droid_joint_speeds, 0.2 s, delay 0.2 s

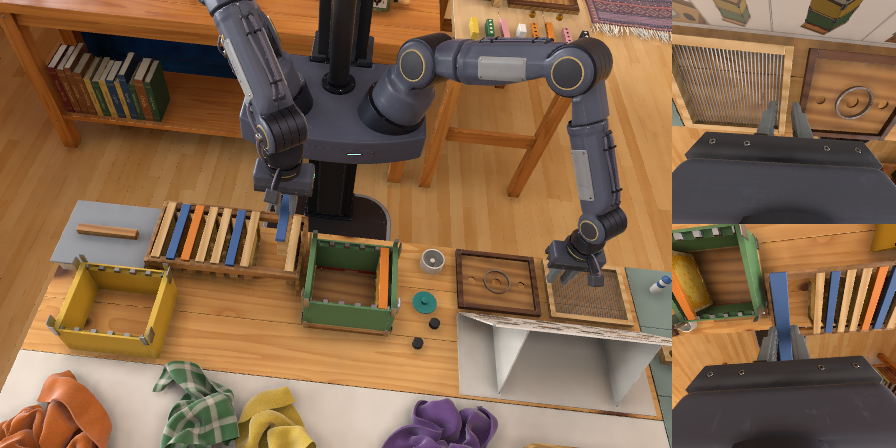R joints -26 34 -4 104 -20 53 37, 417 -71 243, 0 0 -100, 0 -100 0, 18. L joints 45 48 -3 77 -18 42 -34, 400 565 60, 0 0 -100, 0 -100 0, 21. Torso joints 567. Camera 1058 41 1122, -57 -1 -82, -9 99 6

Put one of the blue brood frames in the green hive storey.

[-0.25, 0.50, 0.08, -0.79, 0.08, 0.36, 0.19, 0.92, 0.00, -0.01, 0.00, 0.01, 0.00, -0.01, 0.00, 0.72, 0.000]
